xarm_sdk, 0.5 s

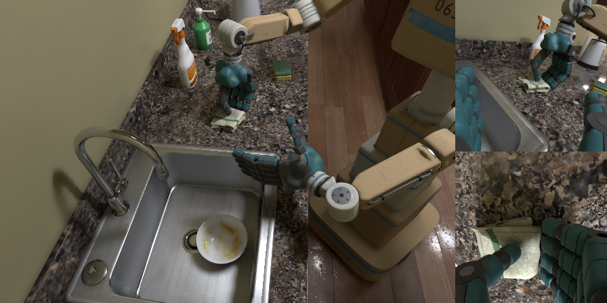R 523 -448 909, 12 5 -99, -93 -35 -13, 30, tips 0 -29 180, 43 27 184, 14 27 184, -14 27 184, -43 27 184. L 591 -168 991, 0 -99 -11, -97 -2 23, 156, tips 0 97 180, 43 -93 183, 14 -93 183, -14 -93 183, -43 -93 183. Camera 974 258 1650, -32 -56 -77, -81 58 -8
right.set_servo_cartesian([523.3, -448.5, 908.8, -172.6, 0.2, -69.2])
right.set_gripper_position(163)
right.move_thumb(0.0, -29.2, 180.3)
right.move_index(42.7, 26.6, 184.0)
right.move_middle(14.2, 26.6, 184.0)
right.move_ring(-14.2, 26.6, 184.0)
right.move_little(-42.7, 26.6, 184.0)
left.set_servo_cartesian([591.4, -167.7, 991.0, 115.6, -75.5, -25.1])
left.set_gripper_position(850)
left.move_thumb(0.0, 96.6, 180.2)
left.move_index(42.7, -93.4, 183.4)
left.move_middle(14.2, -93.4, 183.4)
left.move_ring(-14.2, -93.4, 183.4)
left.move_little(-42.7, -93.4, 183.4)

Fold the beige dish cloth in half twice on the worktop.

right.set_servo_cartesian([522.5, -449.6, 900.8, -172.7, 0.1, -69.3])
right.set_gripper_position(166)
right.move_thumb(0.0, -29.9, 180.4)
right.move_index(42.7, 26.5, 184.0)
right.move_middle(14.2, 26.5, 184.0)
right.move_ring(-14.2, 26.5, 184.0)
right.move_little(-42.7, 26.5, 184.0)
left.set_servo_cartesian([591.3, -167.6, 991.1, 115.6, -75.5, -25.1])
